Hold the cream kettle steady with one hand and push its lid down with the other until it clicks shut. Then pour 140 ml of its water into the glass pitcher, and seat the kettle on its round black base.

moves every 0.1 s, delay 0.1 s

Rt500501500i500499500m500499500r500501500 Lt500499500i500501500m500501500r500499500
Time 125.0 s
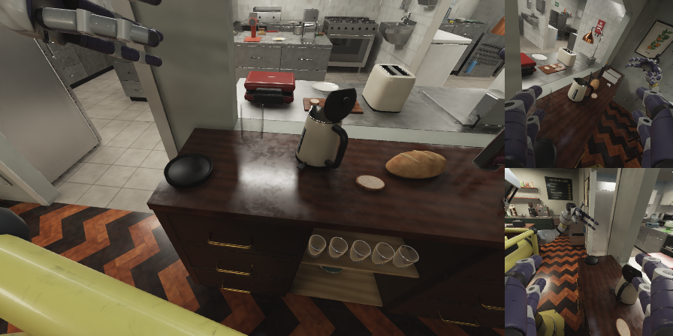C543 R601517320409526534533495594202t529383735i529616735m471616735r471384735e704577211 L447521371591532527538463415202t529617735i529383734m471383734r471617734e302582309

R498505502500501500500t500512500i500488500m500488500r500512500 L505501501t500488500i500512500m500512500r500488500e496489495
R496513506501503501500 L513502501501501501500i500512500m500512500r500488500e496483497
R496518509501505502500t500510499i500489499m500489499r500511499 L518502501502501502500t500490500i500511500m500511500r500489500e506490511
R496522512502507502500t500506499i500497499m500497499r500503499 L523503502502501503500t500494500i500511500m500511500r500489500e521509532
R494527515502508503500t500505500i500496500m500496500r500504500 L528505503502501503500t500495500i500511500m500511500r500489500e533517545
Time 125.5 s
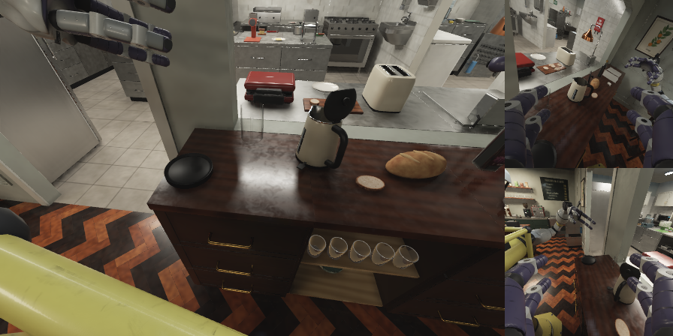C543 R600523323411524538538494592181t529396734i529603735m471603735r471397735e704579208 L452522372590534526538466414182t529604735i529397735m471397735r471603735e302578310

R492531516502509503500t500497501i500494501m500494501r500506501 L532505503502501503500t500494500i500511500m500511500r500489500e535512544
R492536518503511504500t500496500i500498500m500498500r500502500 L538505504503501504500t500493500i500511500m500511500r500489500
R490540520503513504500t500502501i500495501m500495501r500505501 L543506503504502505500t500492500i500511500m500511500r500489500
R489545522503514504500t500515502i500482503m500482503r500518503 L547507504504502505500t500492500i500511500m500511500r500489500
R489547524503514504500t500503500i500499500m500499500r500501500 L549508505504502505500t500492500i500511500m500511500r500489500
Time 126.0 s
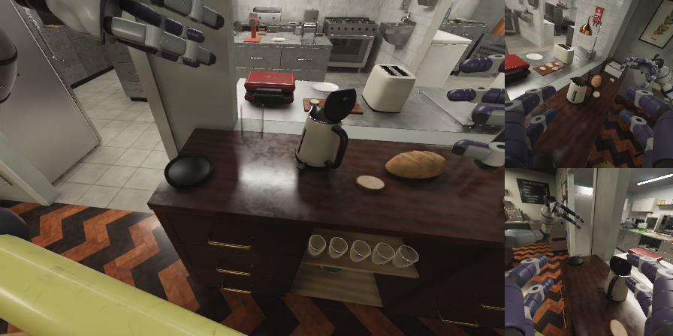C543 R595542334418518555554493584173t529399735i529597735m471597735r471403735e705585196 L473526374588540525537473411152t529592735i529415735m471415735r471585735e321582334

R489546523503514505500t500499499i500505499m500505499r500495499 L547507503504502504500t500491500i500512500m500512500r500489500
R489546522504514504500e501499482 L547507503504502504500t500491500i500512500m500512500r500488500
R491537517503512503500e501494489 L538506504503501503500t500491500i500512500m500512500r500488500
R495525511502509502500 L526504503502501502500t500491500i500512500m500512500r500488500
R495519507501507501500 L518502500502501501500t500490500i500512500m500512500r500488500
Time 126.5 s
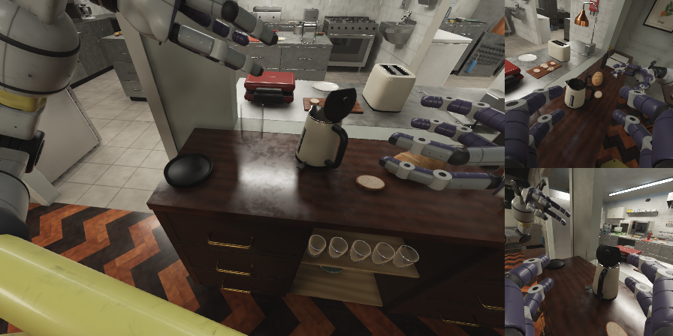C543 R589564347431508572572493570172t529401735i529598735m471598735r471402735e704588188 L496530376585546524536482408121t529579735i529432735m471432735r471568735e343578353

R495519508500506501500e502490500 L517503501502500501500t500490500i500512500m500512500r500488500
R496518509500506501500 L519504503502500501500t500490500i500512500m500512500r500488500
R496517509500505501500 L518503502502501501500t500489500i500512500m500512500r500488500
R495517508500505501500 L517502501502501501500t500488500i500512500m500512500r500488500
R496517508501505501500 L517503502501501501500t500488500i500512500m500512500r500488500
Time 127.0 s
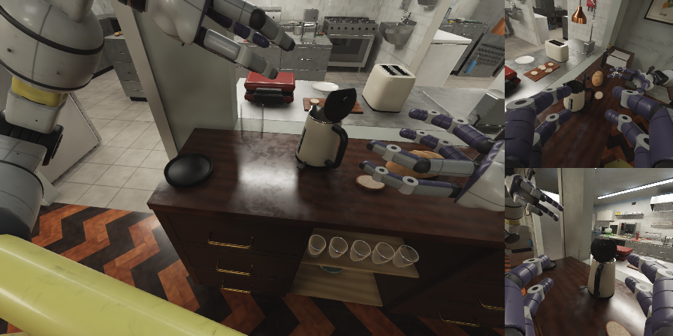C543 R587573352439505579579494562172t529401735i529599735m471599735r471401735e705587190 L507531377584549524535486407086t529562735i529450735m471450735r471550735e354576358

R496516508501505501500 L517503501501501502500t500488500i500513500m500513500r500487500
R496516508501505502500e489538508 L517502501502500502500t500487500i500512500m500512500r500487500
R495518510501506502500e486544509 L518502502502500501500t500487500i500513500m500513500r500487500
R494521512501506502500e480556511 L521503502502501502500t500487500i500513500m500513500r500487500
R494523513501507502500e473565511 L524504502502501502500t500487500i500513500m500513500r500487500
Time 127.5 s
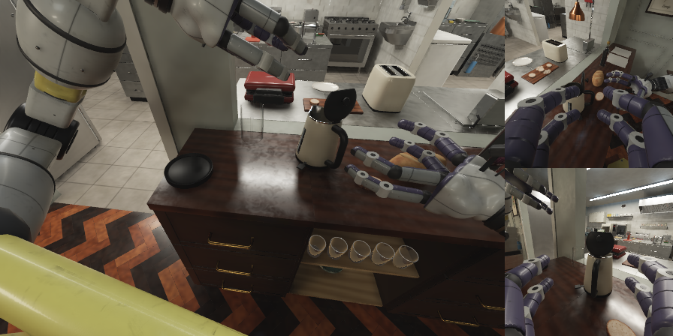C543 R584583357446502584584495554172t529401735i529599735m471599735r471401735e700605195 L516533378582551524534490407047t529541735i529469735m471469735r471531735e362574363

R494525513502508503500e467568509 L527504502502501502500t500487500i500506500m500506500r500494500
R493526514502509503500e460570508 L528504502503501503500t500487500i500506500m500506500r500494500
R491531517502510503500e450577508 L531505503503501503500t500487500i500504500m500504500r500496500
R491533518502511504500 L533505503503501503500t500495498i500511497m500511497r500489497
R492530516502510503500 L529505502502501503500t500495500i500502500m500502500r500498500
